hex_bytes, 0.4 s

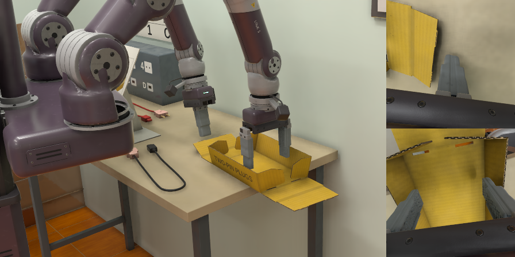R 137 523 1225, 1 100 -2, -87 0 -50, 94. L -4 540 1471, 13 97 -22, -48 26 84, 0. Base. Camera 1374, -2 34 94, 100 7 0

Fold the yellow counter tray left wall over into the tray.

68D7D497B7EBA308120057E792F7DE7E38157FBFFF800800800
